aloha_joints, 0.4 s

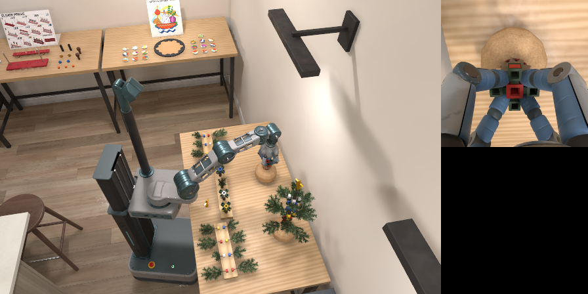R joints 1 -31 48 45 1 88 -122, 668 246 156, 0 0 -100, -87 50 0, 24, tips 0 -21 157, 22 0 157, 0 22 157, -21 0 157. Torso joints 594. Base. Camera 499 -901 1665, -6 63 -77, 100 9 -1
[0.023, -0.542, 0.835, 0.779, 0.022, 1.530, -2.127, 0.15, 0.000, -0.021, 0.157, 0.022, 0.000, 0.157, 0.000, 0.022, 0.157, -0.021, 0.000, 0.157, 0.594, 0.000, 0.000, 0.000]

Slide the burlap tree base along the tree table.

[0.146, -0.717, 0.716, 1.005, 0.035, 1.416, -2.088, 0.06, 0.000, -0.007, 0.149, -0.003, 0.000, 0.143, 0.000, -0.003, 0.143, 0.002, 0.000, 0.143, 0.595, 0.000, 0.000, 0.000]
